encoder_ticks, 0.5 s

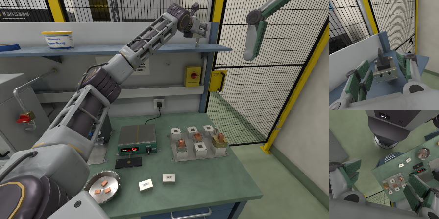R joints 137 17 -81 86 -44 112 -98, 351 28 611, 0 0 -100, 0 100 0, 112. L joints 100 45 -65 63 54 -49 -156, 872 435 617, 97 7 -25, 7 -100 1, 70. Torso joints 406. Camera 99 57 654, 67 52 -52, 61 -79 0
3605,2245,1129,3031,1551,3317,935,112,3180,2564,1305,2766,2662,1486,277,70,406

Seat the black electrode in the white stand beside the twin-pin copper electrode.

3605,2245,1129,3031,1551,3317,935,112,3179,2554,1305,2748,2659,1498,270,30,406
